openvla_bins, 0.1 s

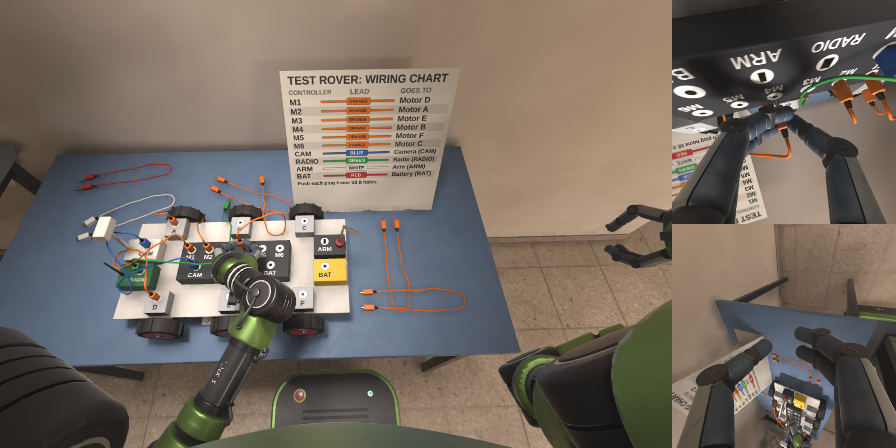R 548 28 632, -20 10 98, 7 99 -8, 24, tips 0 -22 145, 12 20 147, -12 20 146. L -230 55 774, -20 -31 93, -95 -18 -26, 0, tips 0 10 146, 12 2 143, -12 -13 147. Base. Head -1 60. Camera 1647, 0 -50 -87

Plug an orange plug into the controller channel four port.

128 128 128 128 128 128 49 128 128 128 128 128 128 128 128 128 128 129 130 129 129 128 0 128 128 128 128 128 128 128 128 128 128 128 128 128 128
